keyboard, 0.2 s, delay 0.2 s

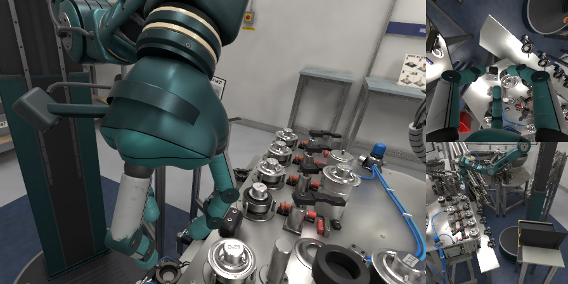R -28 188 186, 0 100 1, 34 0 94, 45, tips 0 -32 152, 26 15 152, -27 15 152. Base. Camera 338, 4 43 90, 100 -10 0

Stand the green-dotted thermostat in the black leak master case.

> d1 B 6 0 6.2
